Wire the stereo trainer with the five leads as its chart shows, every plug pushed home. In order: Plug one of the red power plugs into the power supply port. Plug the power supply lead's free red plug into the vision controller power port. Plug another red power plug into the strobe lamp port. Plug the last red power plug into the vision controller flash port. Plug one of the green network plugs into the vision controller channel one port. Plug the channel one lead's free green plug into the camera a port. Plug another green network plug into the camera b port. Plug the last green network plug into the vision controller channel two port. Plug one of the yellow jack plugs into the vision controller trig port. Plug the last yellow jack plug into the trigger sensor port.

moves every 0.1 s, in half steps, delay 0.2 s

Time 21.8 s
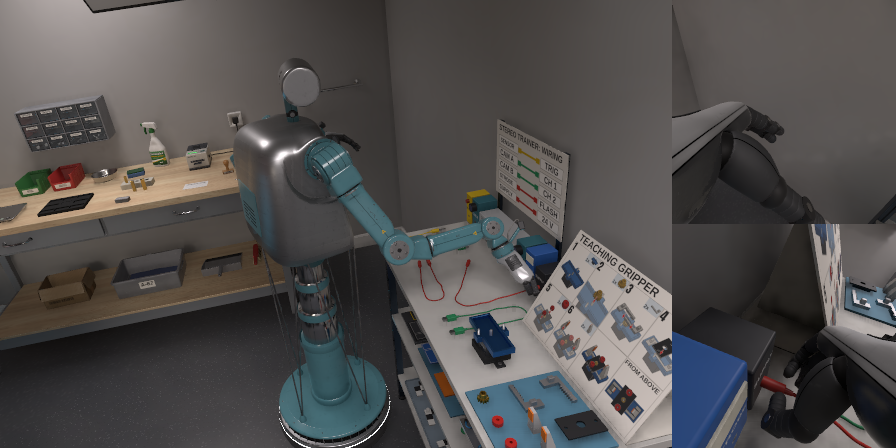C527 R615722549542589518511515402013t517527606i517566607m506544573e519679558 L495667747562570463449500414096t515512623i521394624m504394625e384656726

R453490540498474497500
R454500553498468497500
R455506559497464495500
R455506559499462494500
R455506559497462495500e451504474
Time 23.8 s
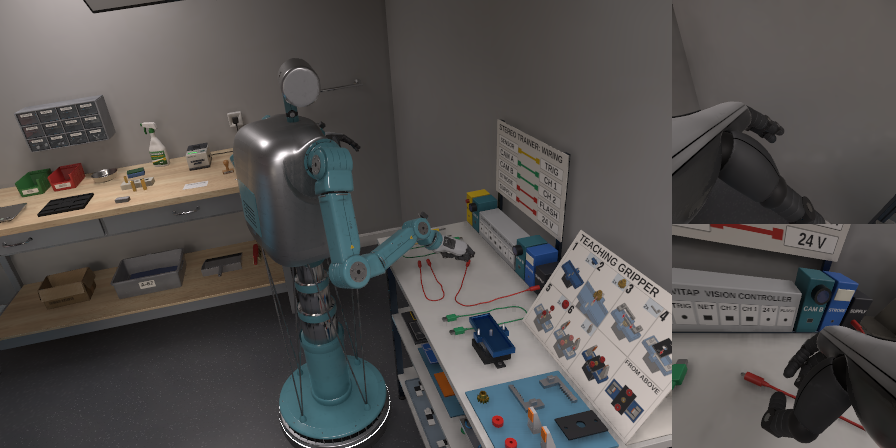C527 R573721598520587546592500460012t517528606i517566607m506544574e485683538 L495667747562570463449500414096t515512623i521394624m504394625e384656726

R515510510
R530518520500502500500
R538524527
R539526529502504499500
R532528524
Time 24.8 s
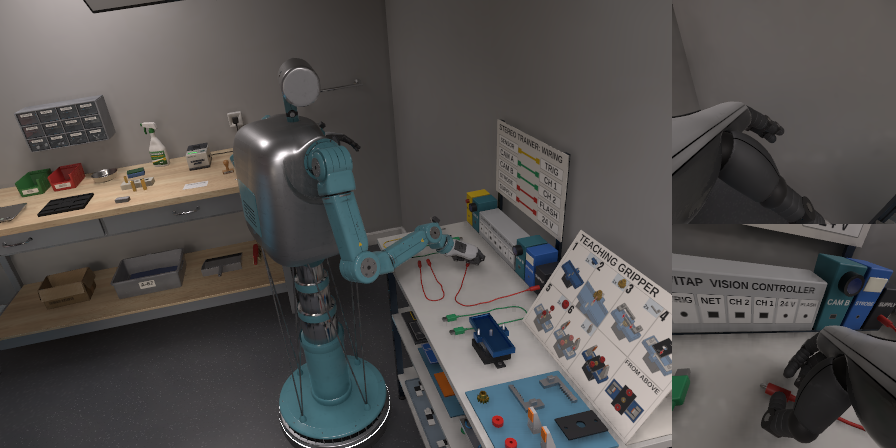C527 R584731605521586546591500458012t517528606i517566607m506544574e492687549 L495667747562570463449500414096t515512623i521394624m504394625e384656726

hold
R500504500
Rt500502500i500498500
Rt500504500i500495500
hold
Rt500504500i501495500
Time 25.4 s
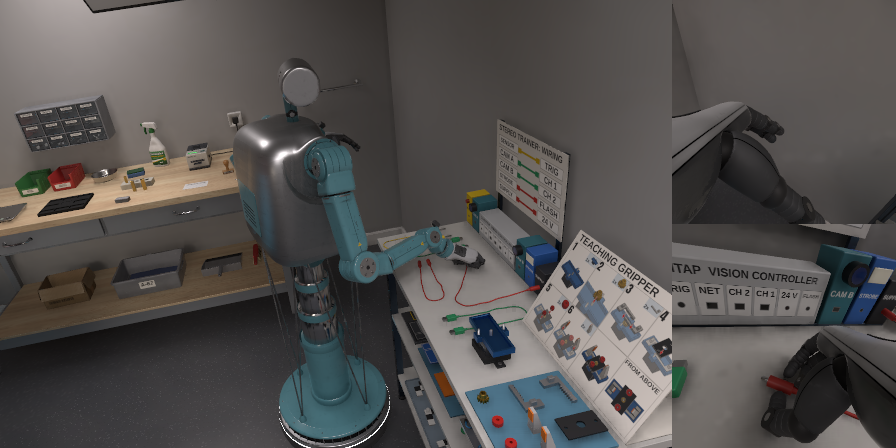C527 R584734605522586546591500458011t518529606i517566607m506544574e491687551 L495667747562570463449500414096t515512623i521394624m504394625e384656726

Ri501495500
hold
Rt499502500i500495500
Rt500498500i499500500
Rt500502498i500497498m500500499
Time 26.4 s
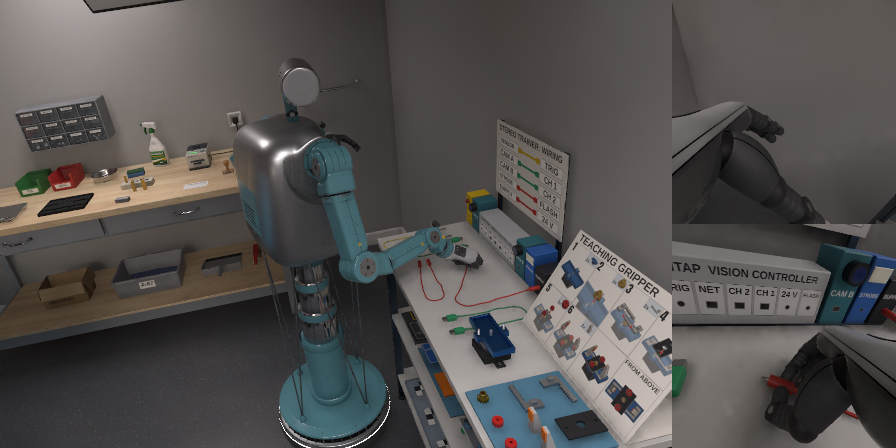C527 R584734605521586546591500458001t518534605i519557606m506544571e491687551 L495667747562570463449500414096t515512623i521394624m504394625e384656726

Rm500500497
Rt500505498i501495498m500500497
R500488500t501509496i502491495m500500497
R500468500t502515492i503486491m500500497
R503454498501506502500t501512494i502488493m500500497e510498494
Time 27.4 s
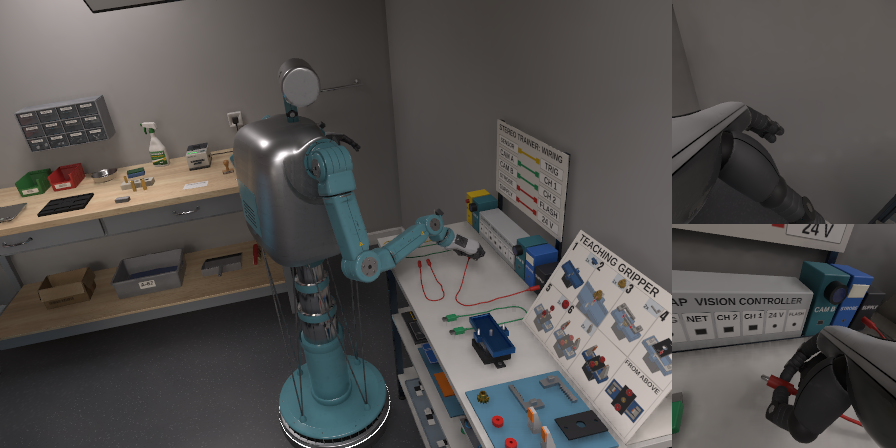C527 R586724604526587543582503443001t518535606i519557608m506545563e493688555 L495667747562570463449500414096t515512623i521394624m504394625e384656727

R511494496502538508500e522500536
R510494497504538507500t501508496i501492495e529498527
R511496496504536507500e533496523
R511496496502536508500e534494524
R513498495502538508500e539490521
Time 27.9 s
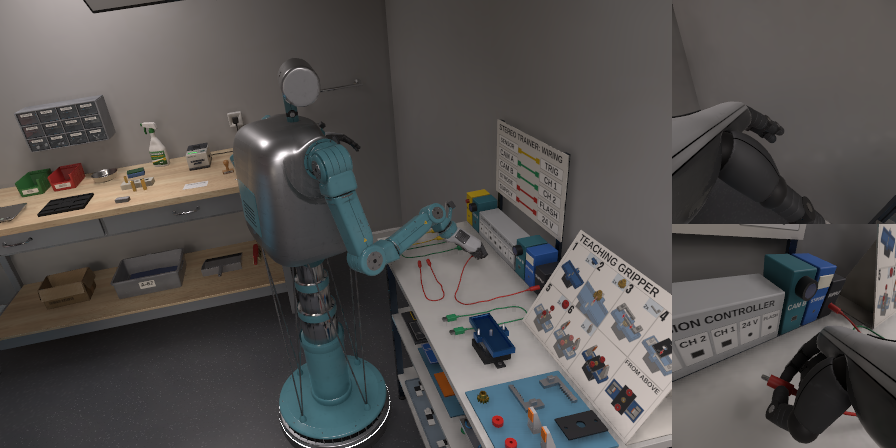C527 R589722602533588535561509421001t518535606i519557608m506545563e497689563 L495667747562570463449500414096t515512623i521394624m504394625e384656726

R515500494501538506500e540490523
R517502493501536506500e542488522
R518502495503536505500e543484524
R520504495503532505500e546482520
R526506497501528506500e542480522
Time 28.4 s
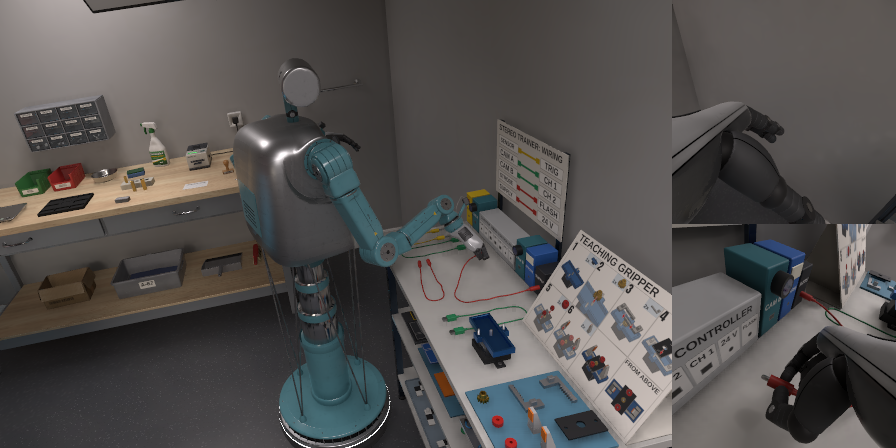C527 R594722600538589524527514405001t518535606i518557608m506545563e510685570 L495667747562570463449500414096t515512623i521394624m504394625e384656726

R531510499500518504500
R534512504501508502500
R527512503500502500500
R513506502t502510495i502490494
Rt502508496i502492495
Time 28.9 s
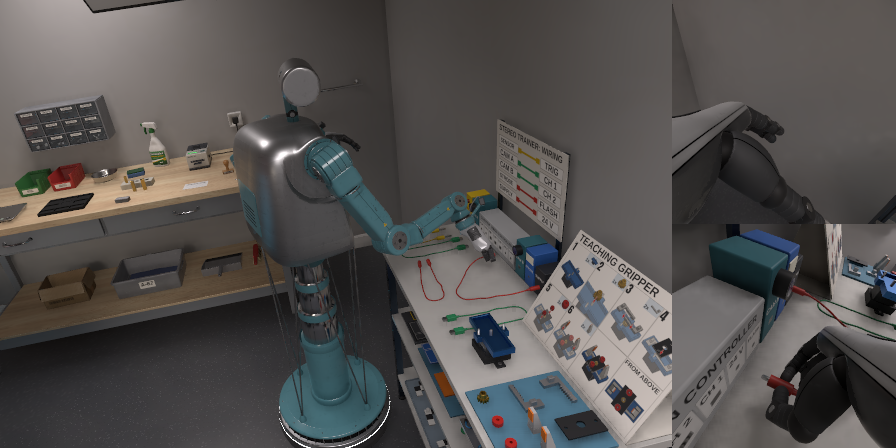C527 R601725600539590519513515402001t518535606i518557608m506545563e518681576 L495667747562570463449500414096t515512623i521394624m504394625e384656726

hold
Rt501508496
R503500501
R513500502498500505500
R521498504499500510500
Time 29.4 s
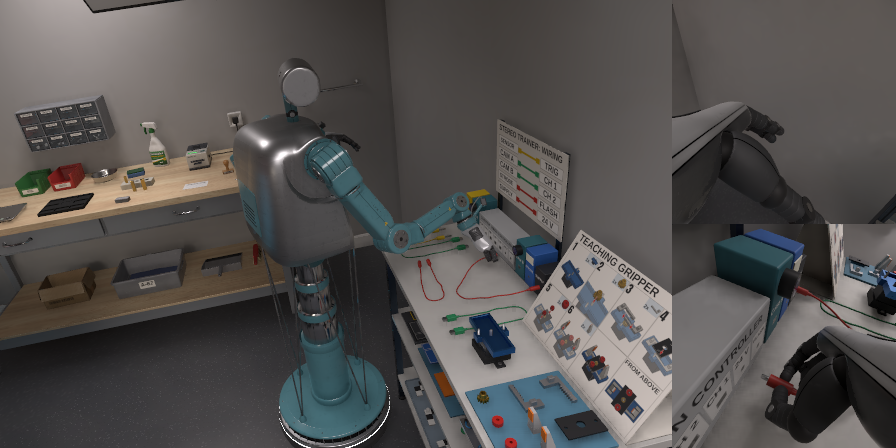C527 R602725600539590519513515402001t518535606i519556608m506545563e519681576 L495667747562570463449500414096t515512623i521394624m504394625e384656726

R523496503499500510500
R520496503499500510500
R515498503
R513500502
R510502501
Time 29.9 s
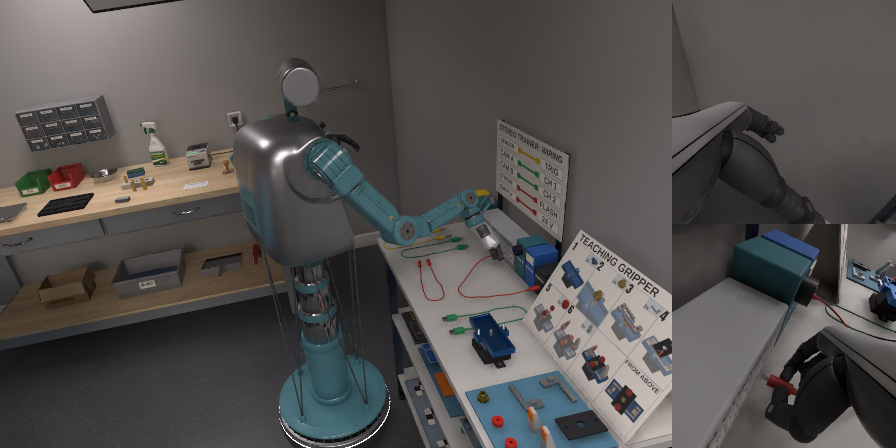C527 R606725600532593518511515402001t518535606i519556608m506545563e524677580 L495667747562570463449500414096t515512623i521394624m504394625e384656726

R510498501
Rt501510495i501490494
R507500501t502512494i502488493
Rt503514492i503486491
Rt503516491i503485490
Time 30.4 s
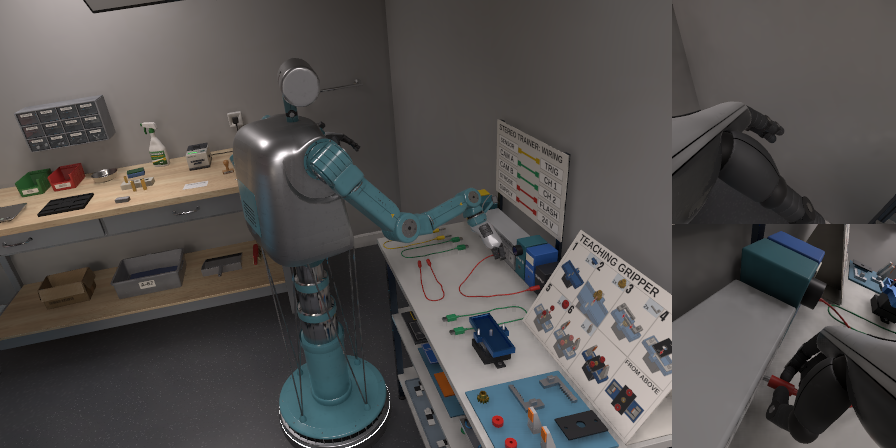C527 R608725601532593518511515402001t517535606i518556607m506545563e526675581 L495667747562570463449500414096t515512623i521394624m504394625e384656726

Rt504518489i504483488
R508498502t504522486i505479484
R514498504t504523485
R519496505t505524485i506477483
R522494506
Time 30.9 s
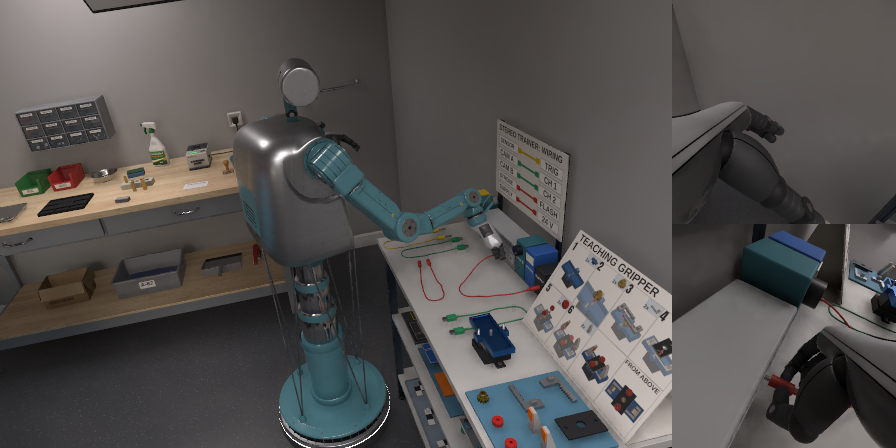C527 R608725601531593518511515402000t517535605i519557607m506545563e527675581 L494667747562570463449500414096t515512623i521394624m504394625e384656726

R522494506i506476482
R524494505t505524484
R519496505
hold
hold
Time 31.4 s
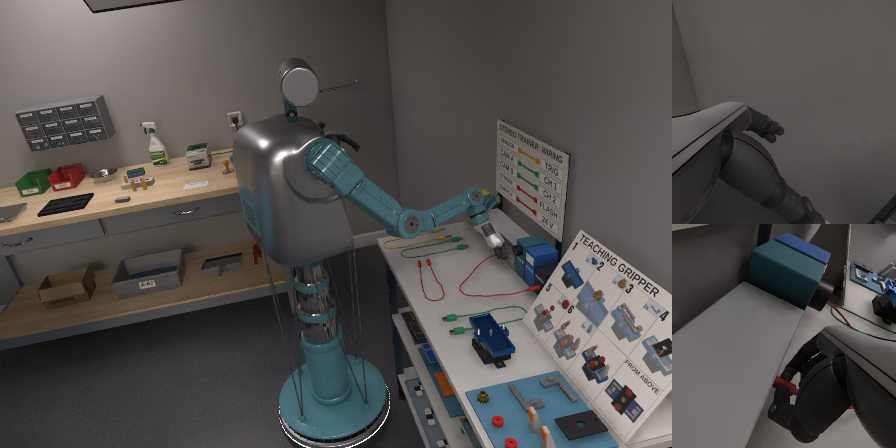C527 R610725602531593518511515402000t516536606i518557608m506545563e529673583 L494667747562570463449500414096t515512623i521394624m504394625e384656726

hold
R510496501
R503496501
R497498499
R492498498
R492498498
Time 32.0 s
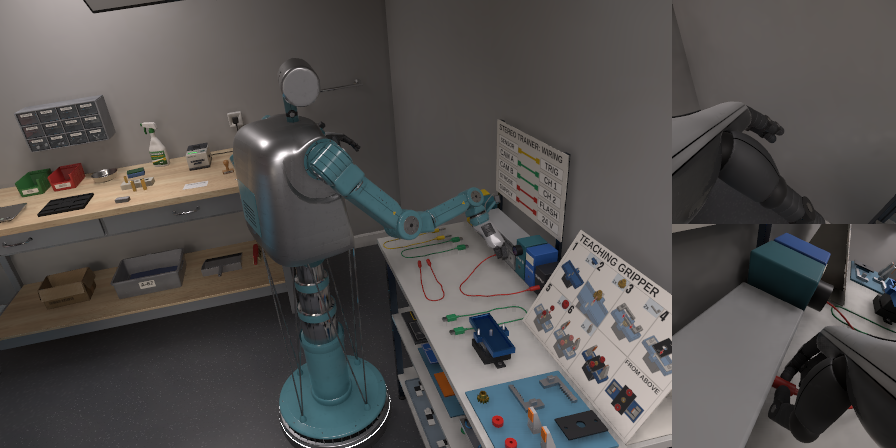C527 R610725602532593518511515402000t516536606i518557608m506545563e528674583 L495667747562570463449500414096t515512623i521394624m504394625e384656726

hold
hold
R499500498
R502500499t502519487i504481486
Rt501507496i502493496
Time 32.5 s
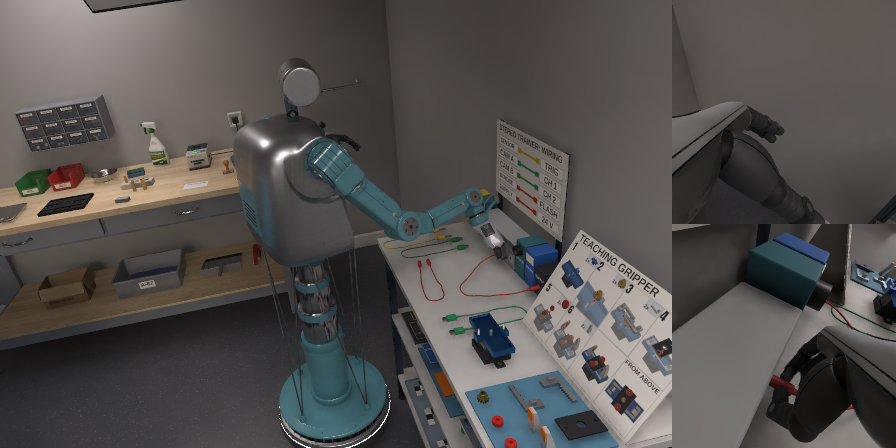C527 R610725601532593518512515402000t518536606i518556609m506545563e528674582 L495667747562570463449500414096t515512623i521394624m504394625e384656726

R502498499t500499500i500501500
hold
Rt500498500i499502500
Rt500498500i499502500
Rt501494500i499506499m500499502
Rt500492500i499509499m500499506
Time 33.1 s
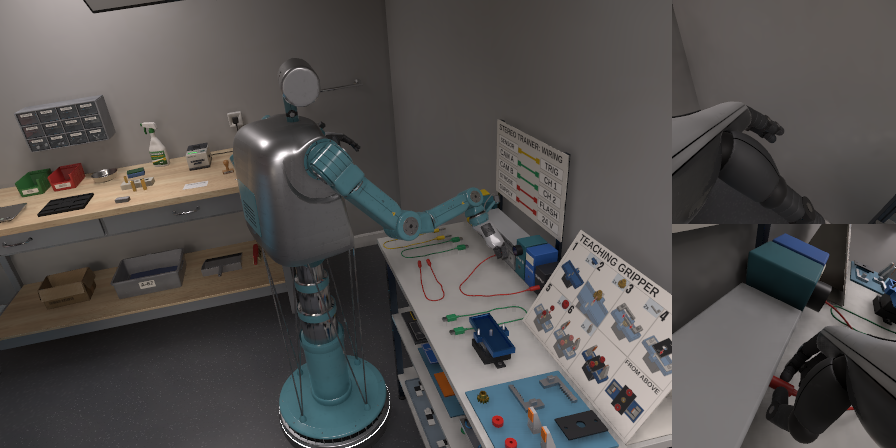C527 R610725601532593518511515402003t517534606i518559609m506545563e528674582 L495667747562570463449500414096t515512623i521394624m504394625e384656726

Rt500495500i499506499
Rt500499500m500500506
Rm500500506
R489490497m500500505
R477480497m500500504
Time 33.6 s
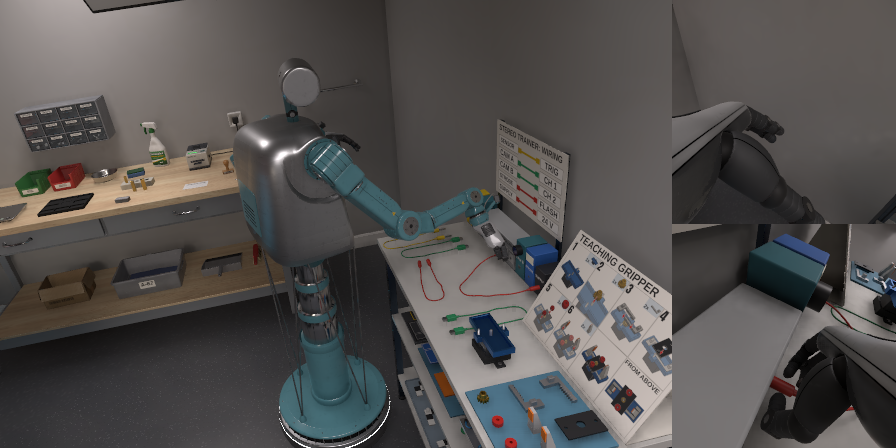C527 R610725601532593518511515402013t517527606i517566608m506544569e528674582 L495667747562570463449500414096t515512623i521394624m504394625e384656726

R469472494
R468470495
R469472494e486512478
R473476497
R485484497
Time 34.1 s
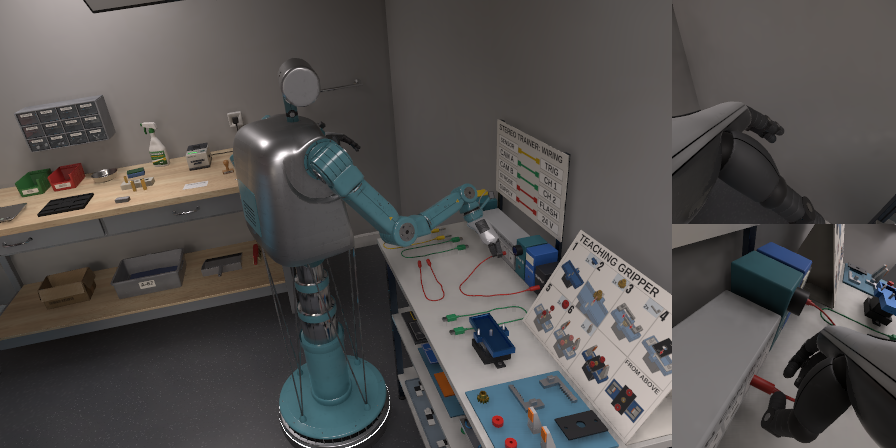C527 R604719600532593518512515402012t518528606i517566608m506544574e524678579 L495667747562570463449500414096t515512623i521394624m504394625e384656726

hold
R500500500
hold
hold
R489500501499492498500
R476502502501482497500
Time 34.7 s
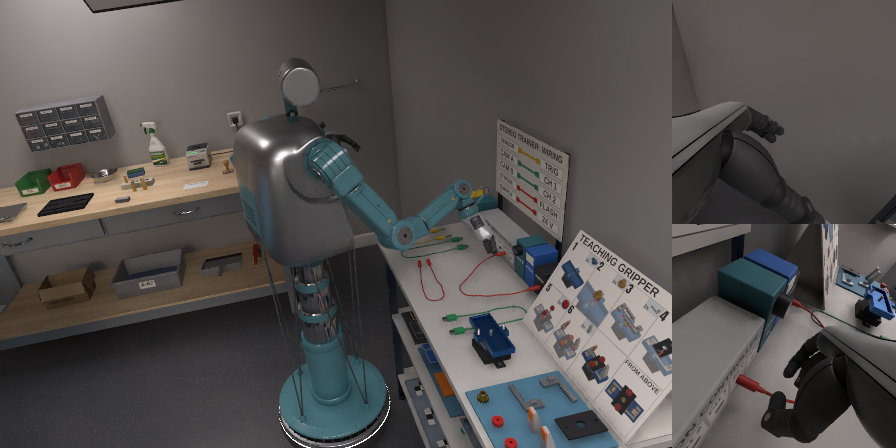C527 R600716600532593518511515402012t518528606i517566608m506544574e522679576 L495667747562570463449500414096t515512623i521394624m504394625e384656726

R463504500502472495500
R455504498502468495500
R449504499501464493500
R448506502501462493500
R448506502502462495500
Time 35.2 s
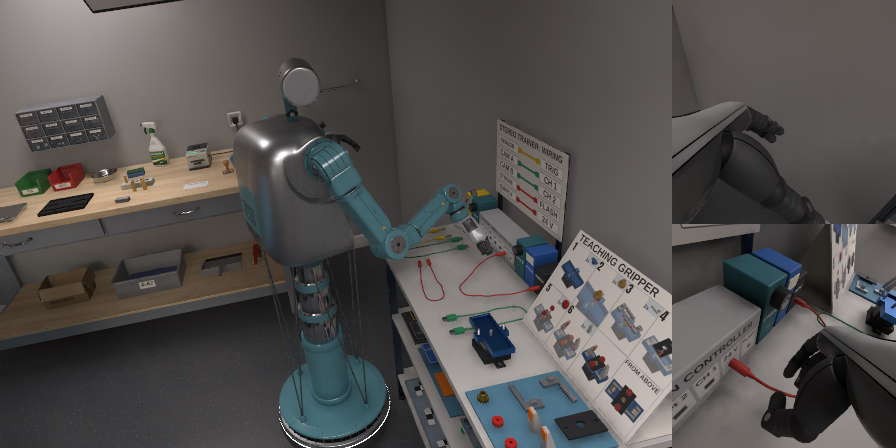C527 R593716600531592524529515406012t518528606i517566608m506544574e514683568 L495667747562570463449500414096t515512623i521394624m504394625e384656726

R448506502502462495500e458502429
R448504502501462493500
R447504500501460493500
R447504500502460495500
R448506502502462495500
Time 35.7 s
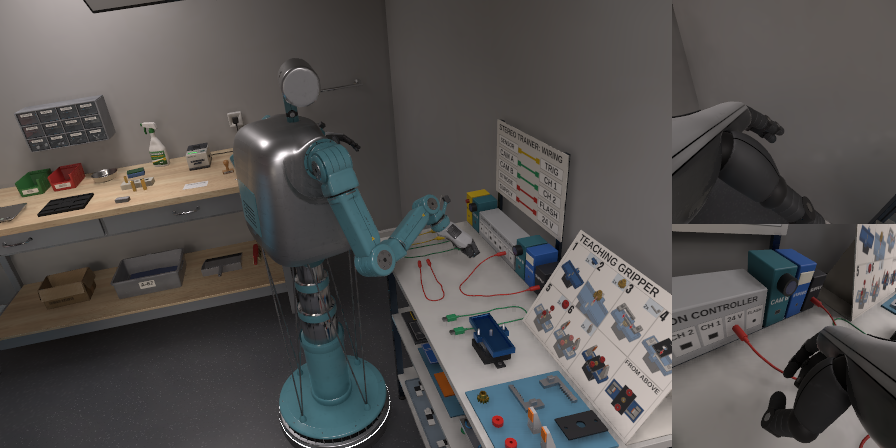C527 R579718601527590535561512421012t518528606i517566608m506544574e502685551 L495667747562570463449500414096t515512623i521394624m504394625e384656726

R448506502503462494500
R448504502503462494500
R450504501501462493500e482464435
R448506502501462493500
R448506502502462495500
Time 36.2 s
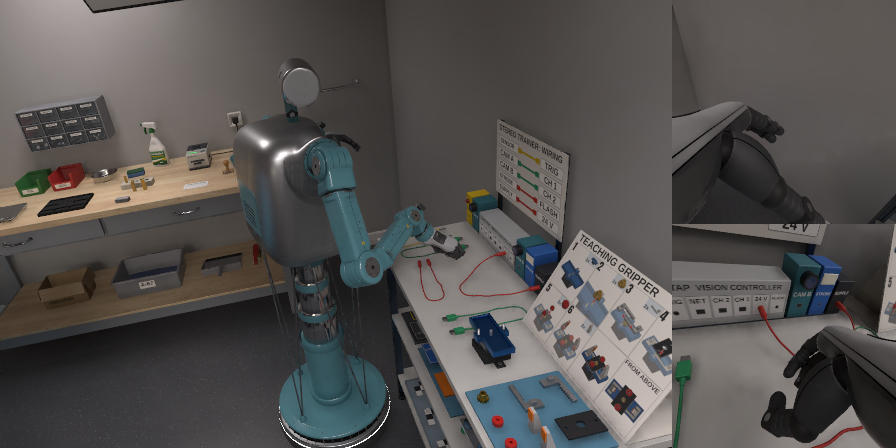C527 R565719602518588544585508448012t518528606i517566608m506544574e492680534 L495667747562570463449500414096t515512623i521394624m504394625e384656727

R448504502502462495500
R453504501502462495500
R455504502502464495500
R460504502502470495500
R469502501503476496500
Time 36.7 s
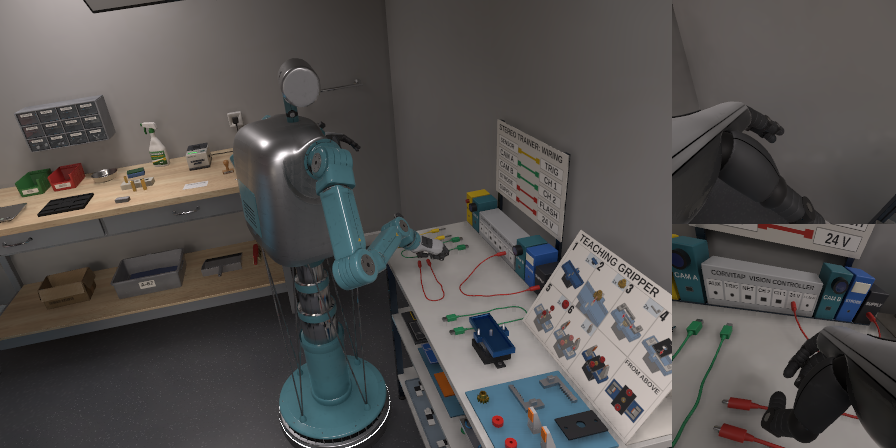C527 R551720603507587549598503480012t518528606i517566608m506544574e489669519 L495667747562570463449500414096t515512623i521394624m504394625e384656727

R482502501502486499500
hold
hold
R500500500
hold
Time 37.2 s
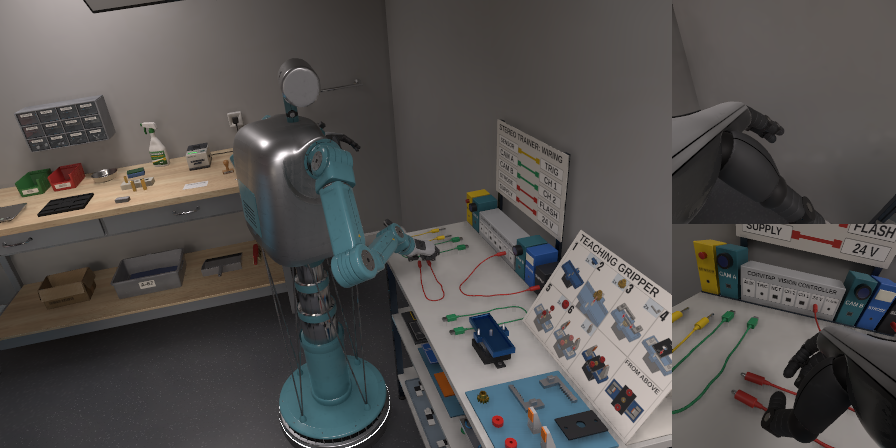C527 R544721603501586550600500498012t518528606i517566608m506544574e489663514 L495667747562570463449500414096t515512623i521394624m504394625e384656727

R505504509
R514512522499496498500
R524520535501494497500e527524528
R530526541502492499500e533528534
R528528537500494500500e527528535
R519526530500496500500
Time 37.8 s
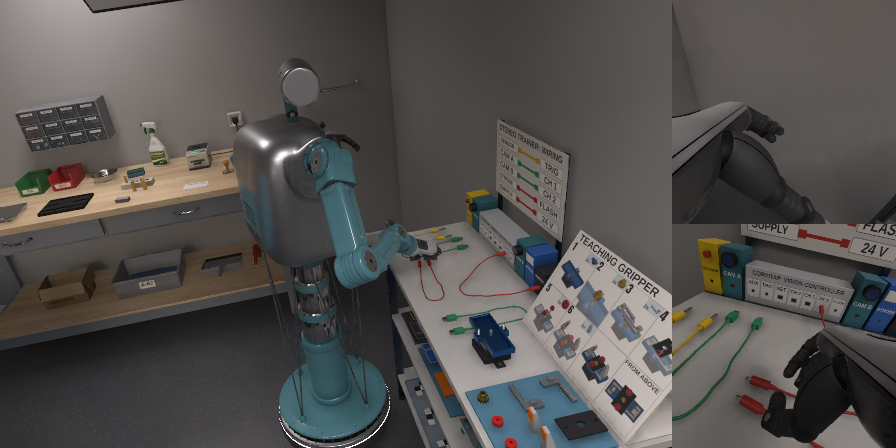C527 R548724608500586550600499501012t518528606i517566608m506544574e494668520 L495667747562570463449500414096t515512623i521394624m504394625e384656727

R512526518
R505530509500498500500
R501528502
R500520500
R499518498
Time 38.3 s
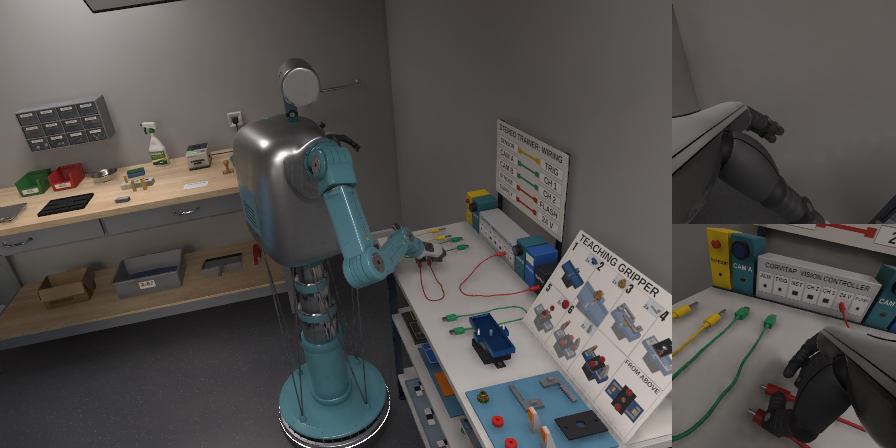C527 R551730614498586550600500504012t518528606i517566608m506544574e496673525 L495667747562570463449500414096t515512623i521394624m504394625e384656727

Rt499504501i501495500
Rt498504501
R497516499i501495500
Rt497503500i500495500
Rt497503500i500495500
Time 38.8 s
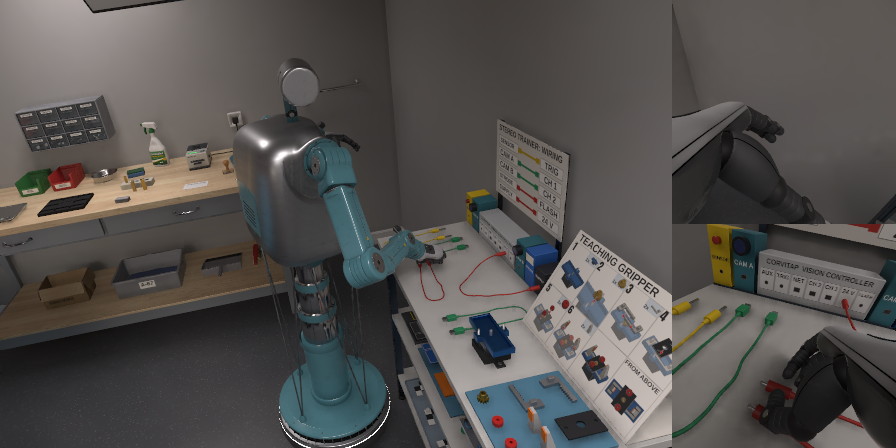C527 R552732614497586551600500505008t520530606i518562608m506544574e496673525 L494667747562570463449500414096t515512623i521394624m504394625e384656726

Rt497503500i500495500
Rt498504501i501495500
Rt498504501i501495500
Rt498499501i501498499
Rt498503498i501494496m500500498
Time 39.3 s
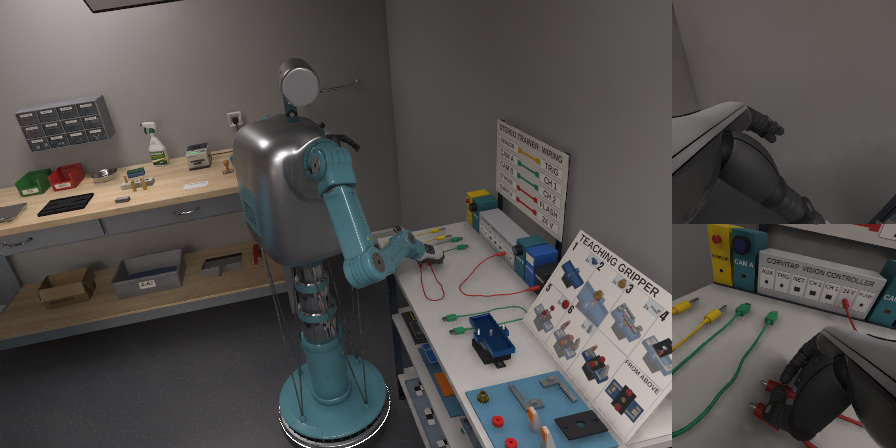C527 R552732614497586551600500505001t520534605i518557608m506544574e496673525 L494667747562570463449500414096t515512623i521394624m504394625e384656726

Rt499507496i502490493m500500497
Rt499509496i502489493
Rm500500497
Rm500500497
Rm500500497
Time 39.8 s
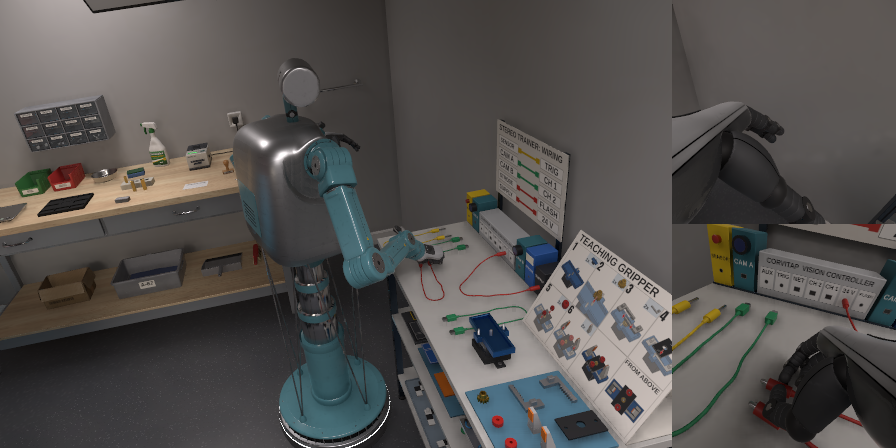C527 R552732614498586551600500505001t521534605i520557609m506544572e496673525 L495667747562570463449500414096t515512623i521394624m504394625e384656726

Rm500500497
hold
Rt499506497i499491494m500500498
Rt499502499i499497498m500500501
Rt500499500i500501500
Rt500498500
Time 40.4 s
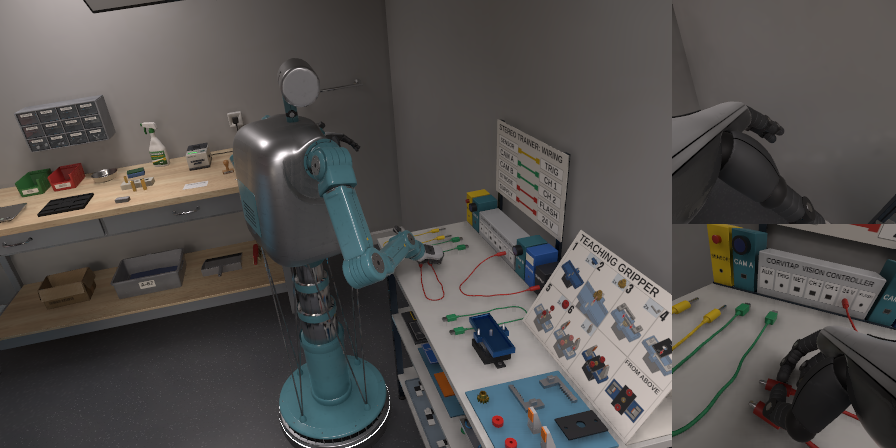C527 R552732614498586551600500505001t521535605i522557609m506544567e496673525 L494667747562570463449500414096t515512623i521394624m504394625e384656726

Rt500497501i501502500
Rt499496502i501503500
Rt498492503i500508500m500500502
Rt495486502i498511499m500500504
Rt493485502i496509499m500500504
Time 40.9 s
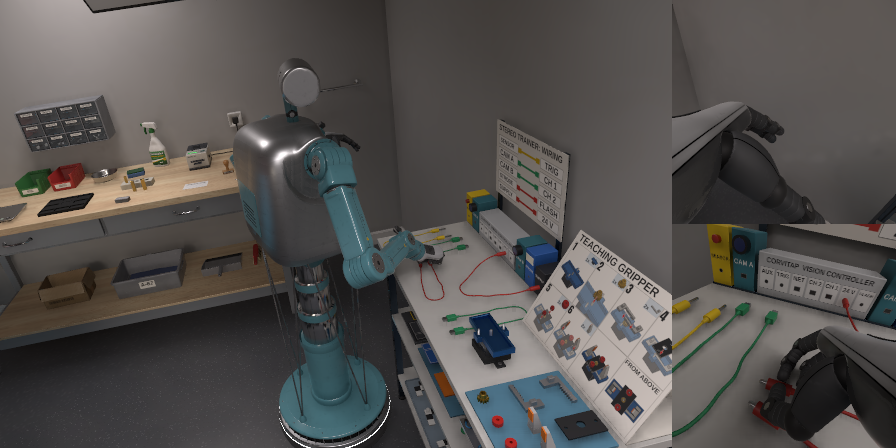C527 R552732614498586551600500505002t523534604i522559609m506544568e496673525 L495667747562570463449500414096t515512623i521394624m504394625e384656726

Rt492487501m500500504
R496512497t491491502i498501500
R497498495t490495501i498500500
R493482492t490497501
R489470485t493499500
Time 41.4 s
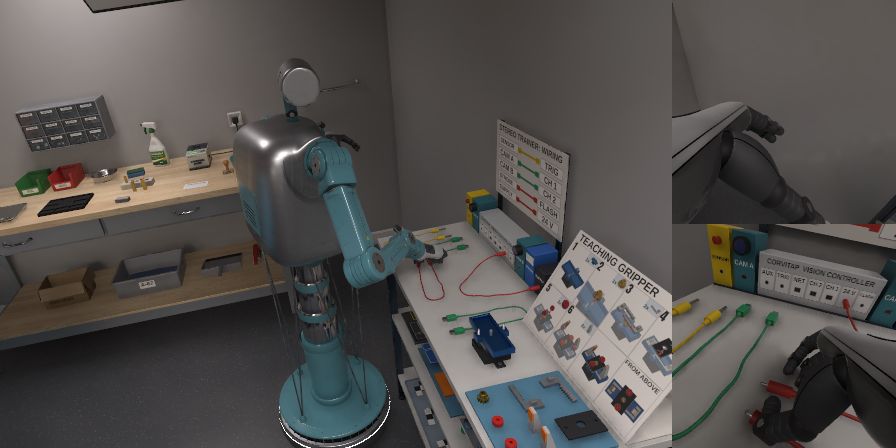C527 R552731614497586551600500504023t520519606i519569608m506544574e496673525 L495667747562570463449500414096t515512623i521394624m504394625e384656727

R487464477t500504500
R480466465t505507500
R477470458t506507500
R478474460e493456458
R482480469
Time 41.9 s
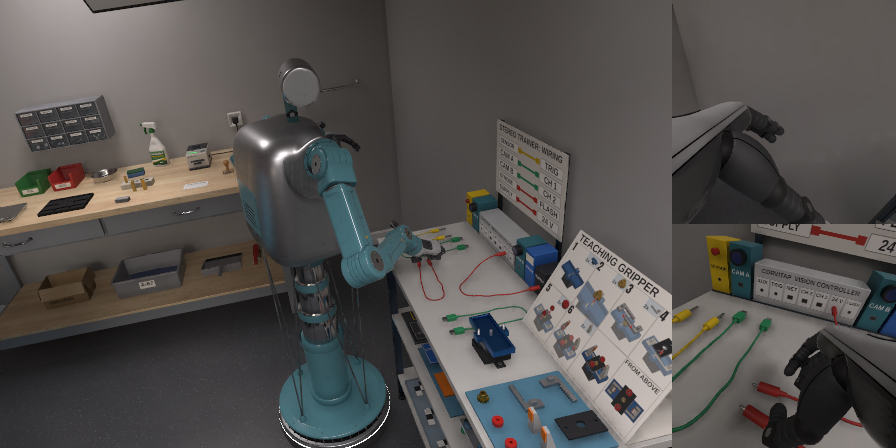C527 R549725609498586550600500504022t513520607i517569608m506544574e494668519 L495667747562570463449500414096t515512623i521394624m504394625e384656727

R490490483
hold
hold
hold
hold
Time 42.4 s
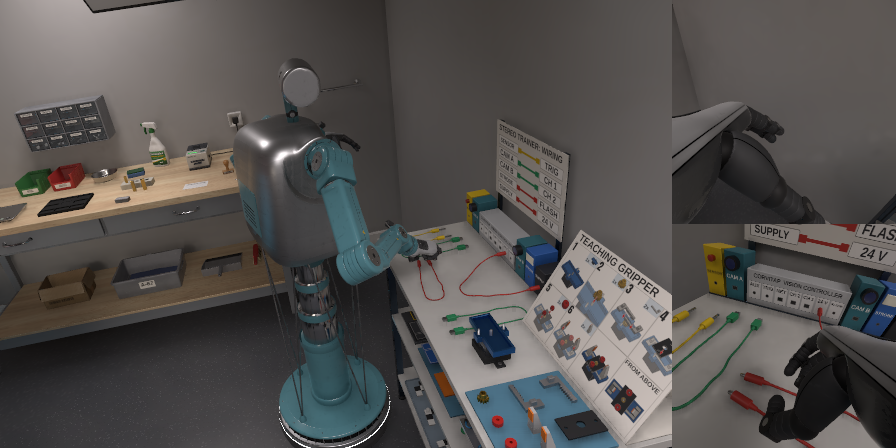C527 R545720603498586550600499504017t517524607i517569608m506544574e493660512 L495667747562570463449500414096t515512623i521394624m504394625e384656727

R508510514500496500500i500497500
R518518531500494500500t500502500
R526524543500492500500i500497500
R527528544501492502500t499500499
R522528536500492500500t500502499i501496499m500500499
R515528526500494500500t500501500i500499500m500500501
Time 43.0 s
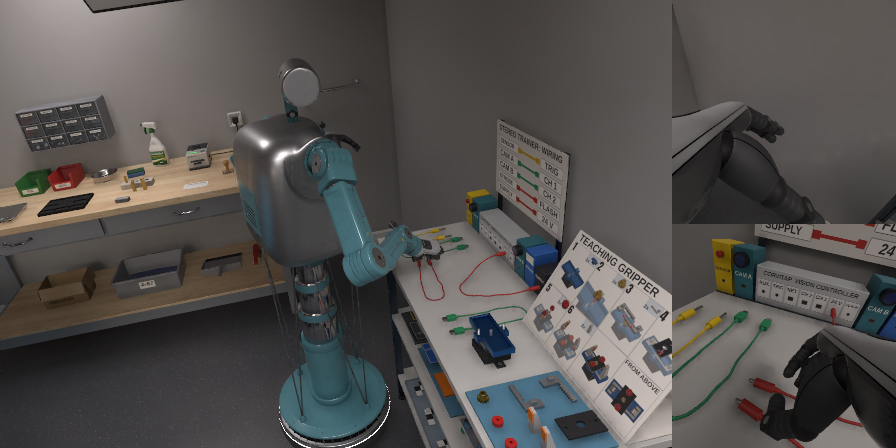C527 R550725610495586550600500510014t517526607i517566608m506544574e498667519 L495667747562570463449500414096t515512623i521394624m504394625e384656727

R508528514t500502499i500498499m500499500
R503528505t500501500i499502500m500500501
R500524500i500501500
R499518498
R499518498t500505500i501495500
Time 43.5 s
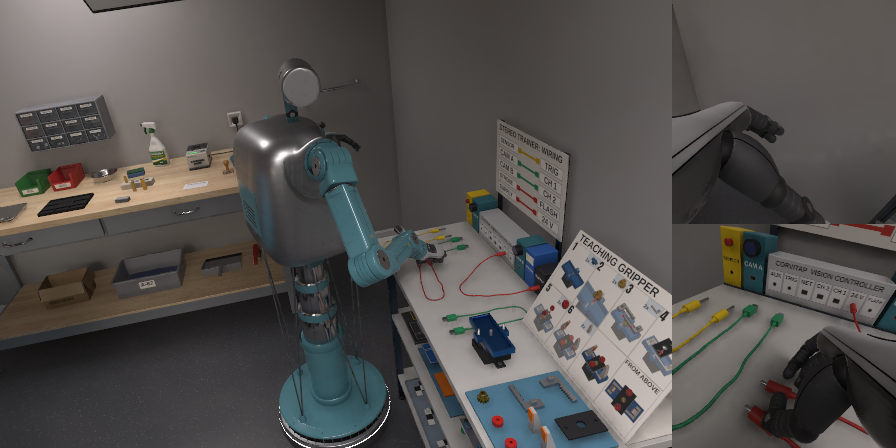C527 R552731614494586550599500512011t518528606i518565607m507543574e499671523 L495667747562570463449500414096t515512623i521394624m504394625e384656727

R497518499
hold
Ri500495500
Rt498504500i500495500
hold
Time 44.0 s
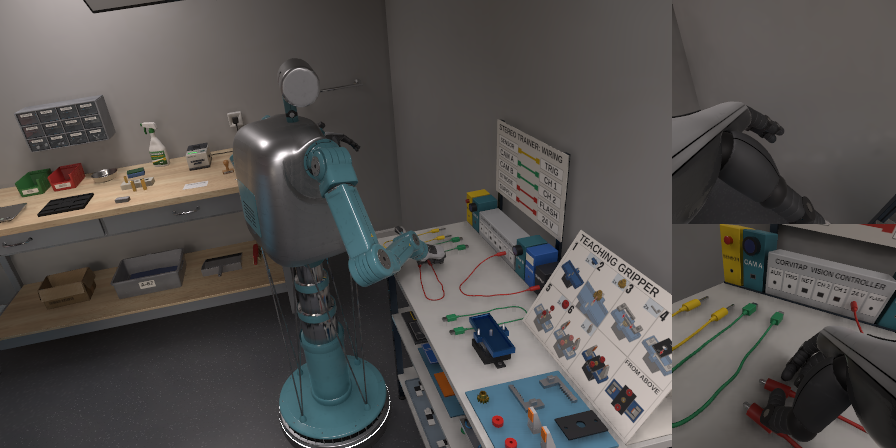C527 R552732614493586550599501513007t520530606i518561607m507544575e500670523 L494667747562570463449500414096t515512623i521394624m504394625e384656726

Rt498504500i501495500
Rt498504500i501495500
Rt498501500i500499500
Rt498504498i500497497m500500499
Rt498508496i501493495m500500497
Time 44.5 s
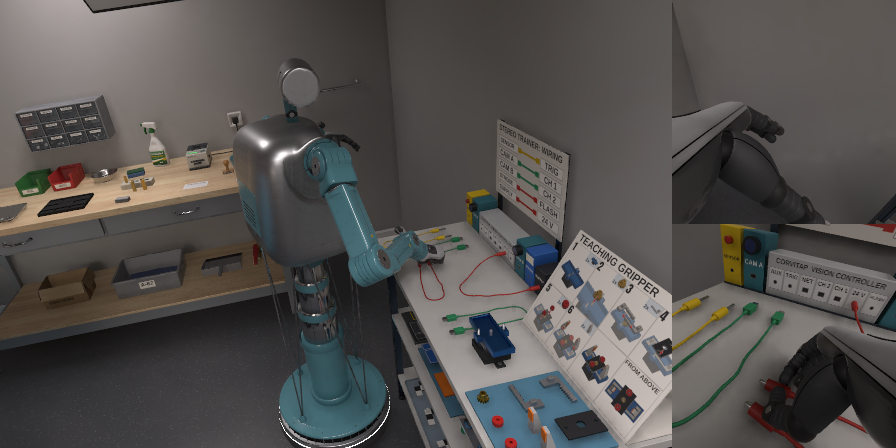C527 R552732614493586550599501513002t520533607i519556609m507544575e500670524 L494667747562570463449500414096t515512623i521394624m504394625e384656727

Rt498510495i502490493
Ri502489493m500500497
Rt499510495i503488493m500500497
Rm500500497
Rm500500497
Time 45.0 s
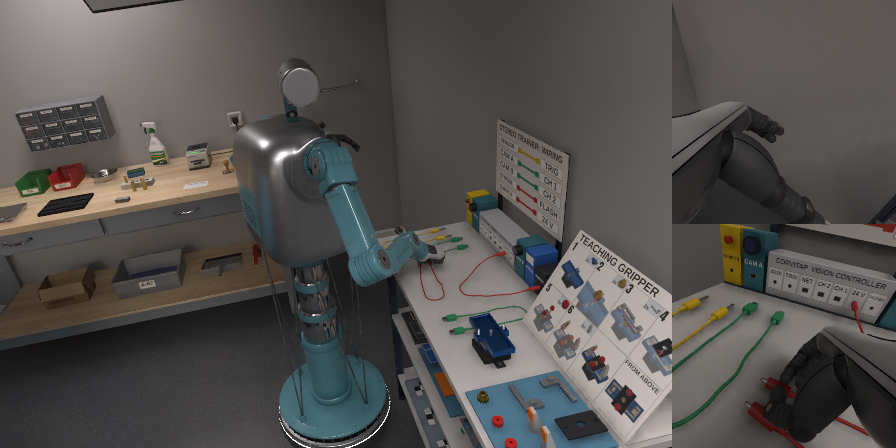C527 R552732614493586550599501513001t520534606i518557608m507544570e500671524 L495667747562570463449500414096t515512623i521394624m504394625e384656727

hold
Rt499508496i502490495m500500498
Rt500503499i501497499m500500501
Rt500499500i500501500
Rt500498500
Rt499497500i499503500
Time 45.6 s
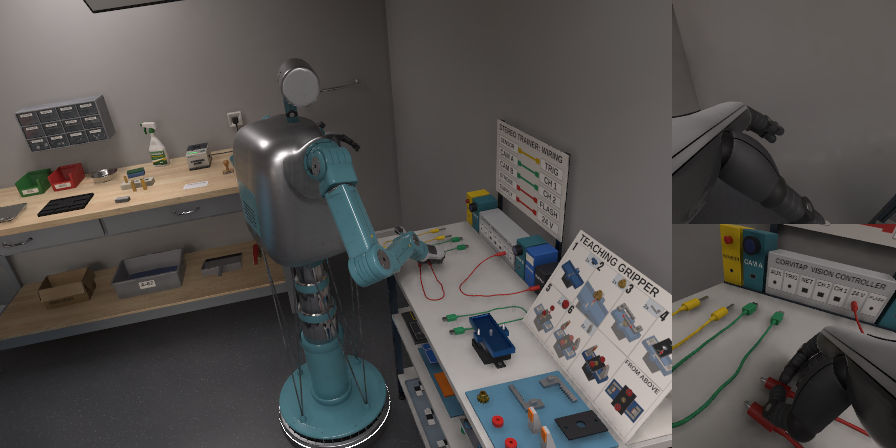C527 R552732614493586550599501513001t521534606i519557609m507544568e500671524 L495667747562570463449500414096t515512623i521394624m504394625e384656727

Rt499496501i499503500
Rt498492502i499507499m500500501
Rt496488501i499510499m500500502
Rt494488501m500499503
Rt492490500m500500504
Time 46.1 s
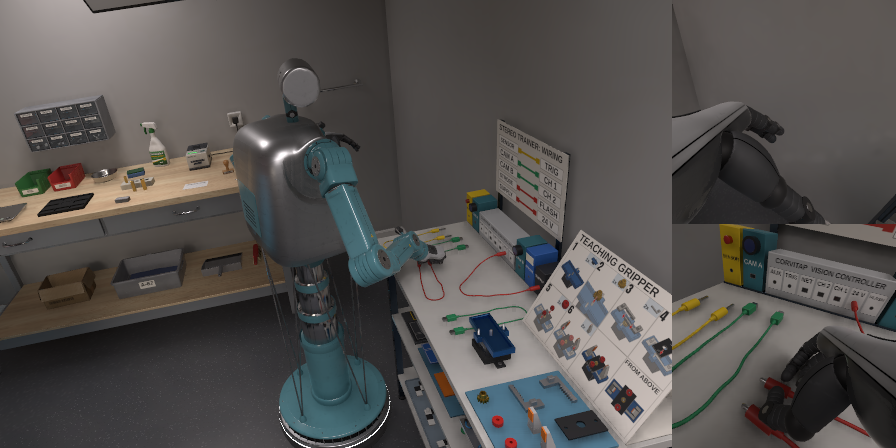C527 R552732614493586550599501513011t522527606i518564608m507544570e500671524 L495667747562570463449500414096t515512623i521394624m504394625e384656727

R495512498t491493501
R498496497t490497501
R496480493
R492468486t494500500e502478478
R489464476t501504500
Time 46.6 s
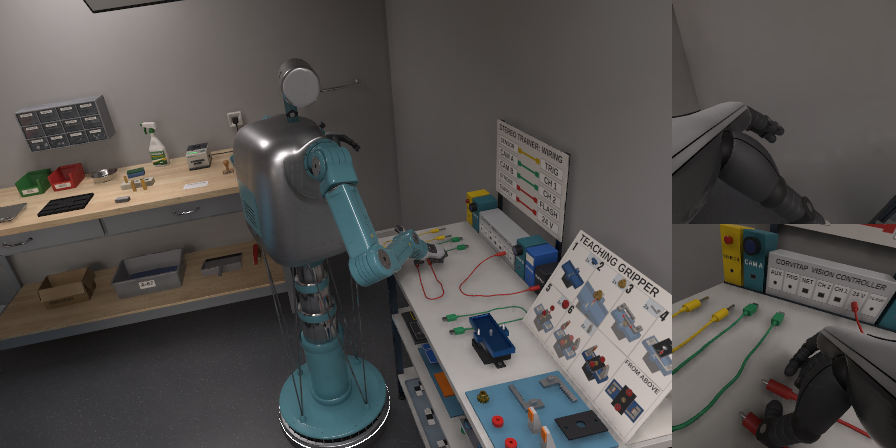C527 R552730614493586550599501512024t514518607i517569608m507544574e500670523 L495667747562570463449500414096t515512623i521394624m504394625e384656727

R485466465t504507500
R480470456
R481474458
R486480467
R492490482t501501500
